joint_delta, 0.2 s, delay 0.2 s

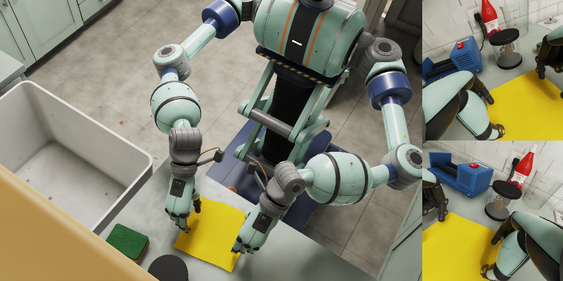R joints 87 9 -71 61 63 -68 46, 711 40 916, -6 24 -97, 98 17 -1, 26, tips 15 19 124, 15 75 125, 6 44 74, -10 40 66. L joints 85 37 -72 86 61 -74 62, 686 166 915, 2 -24 -97, -99 -17 2, 26, tips 15 -18 124, 15 -75 125, 6 -43 75, -10 -40 66. Torso joints 258. Camera 1048 314 1905, -47 -31 -83, -57 82 1

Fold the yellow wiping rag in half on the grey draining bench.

R493499498500496505501499t500500500i500500500m500500500r500500500 L493501499500495506501499t500500500i500501500m500500500r500500499
